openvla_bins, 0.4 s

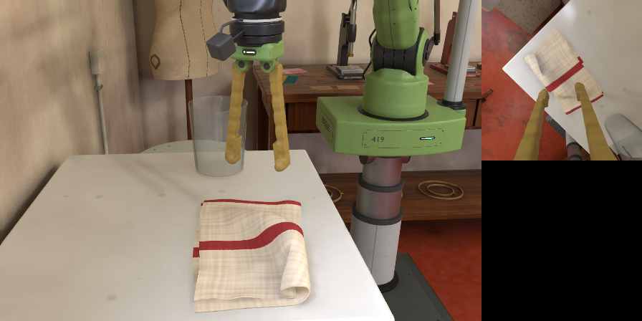R 23 -7 678, 1 93 38, -91 -14 39, 57. Camera 1244, 0 -93 -37

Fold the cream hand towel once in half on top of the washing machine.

151 166 96 128 80 110 150
